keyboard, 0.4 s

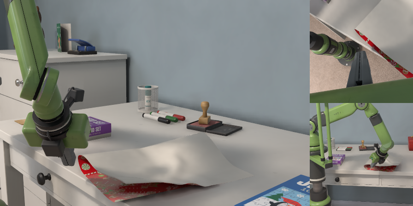R -172 265 732, 4 78 62, 100 1 -8, 0. Camera 306, 0 19 98, 100 0 0

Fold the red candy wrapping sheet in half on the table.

> d5 f11 w1 i7 e15 l2
